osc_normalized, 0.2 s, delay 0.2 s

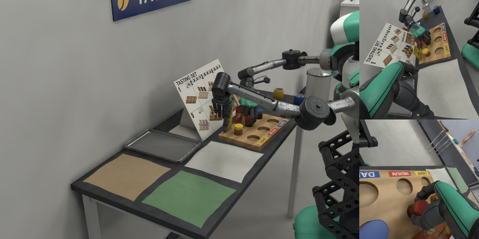R 497 -46 874, 5 2 -100, -26 97 1, 31, tips 15 22 124, 24 65 125, 7 71 125, -10 43 56, -22 42 51. L 595 307 1022, 0 0 -100, 0 100 0, 96, tips 15 12 123, 21 -106 124, 4 -106 125, -13 -107 122, -28 -104 102. Base. Camera 522 1688 1676, 16 -89 -42, -99 -17 -3

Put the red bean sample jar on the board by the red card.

[-0.001, -0.002, -0.011, 0.000, 0.000, 0.000, 0.67, 0.000, 0.000, 0.000, 0.000, 0.000, 0.000, 0.000, 0.000, 0.000, 0.000, 0.000, 0.000, 0.000, 0.000, 0.000, 0.000, 0.000, 0.000, 0.000, 0.000, 0.000, -1.00, 0.000, 0.000, 0.000, 0.000, 0.000, 0.000, 0.000, 0.000, 0.000, 0.000, 0.000, 0.000, 0.000, 0.000, 0.000, 0.000, 0.000, 0.000]
